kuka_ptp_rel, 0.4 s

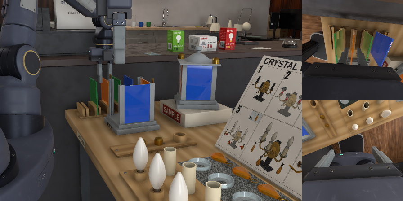R joints -15 15 30 98 -21 85 50, 344 -55 294, 0 0 -100, 0 -100 0, 110. L joints 63 8 23 105 -22 56 77, 307 487 130, 0 0 -100, 96 29 0, 24. Torso joints 480. Base. Camera 321 -772 382, 13 96 -26, 99 -12 2

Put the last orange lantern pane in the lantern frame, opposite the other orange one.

L: PTP_REL {A1 0.86, A2 1.47, A3 0.69, A4 0.81, A5 -1.50, A6 -2.04, A7 1.17}
